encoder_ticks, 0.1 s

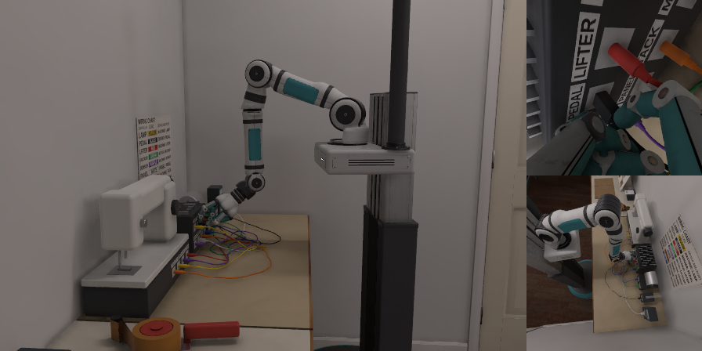R joints 18 59 122 -29 -53 -133, 585 -71 104, 77 16 -62, -56 65 -52, 24, tips 0 25 114, 10 0 131, -16 -19 80, -6 9 130, -27 -9 146. Torso joints 814. Base. Camera 384 1657 561, -1 -99 -15, -100 1 0
2258,2725,3439,1713,1446,536,24,0,25,114,10,0,131,-16,-19,80,-6,9,130,-27,-9,146,814,0,0,2048

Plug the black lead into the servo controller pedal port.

2259,2727,3440,1710,1439,533,8,0,28,107,2,0,126,-13,-18,92,-1,2,124,-27,-9,146,814,0,0,2048
